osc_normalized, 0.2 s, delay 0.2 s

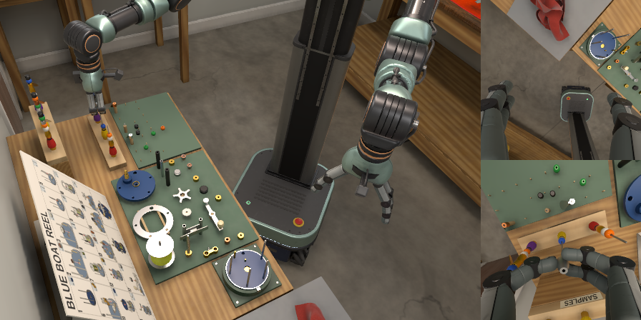R 513 -504 135, 0 0 -100, 81 59 0, 5, tips 0 -12 129, 12 9 130, -12 10 131. L 657 237 311, 0 0 -100, 0 -100 0, 126, tips 0 75 145, 12 -74 147, -12 -74 147. Base. Camera 1242 185 1007, -63 -21 -75, -39 92 7

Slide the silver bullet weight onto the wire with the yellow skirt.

[-0.002, 0.000, -0.021, 0.000, 0.000, 0.000, 1.00, 0.000, 0.000, 0.000, 0.000, 0.000, 0.000, 0.000, 0.000, 0.000, 0.000, 0.000, 0.000, 0.000, 0.000, 0.000, -1.00, 0.000, 0.000, 0.000, 0.000, 0.000, 0.000, 0.000, 0.000, 0.000, 0.000, 0.000, 0.000]
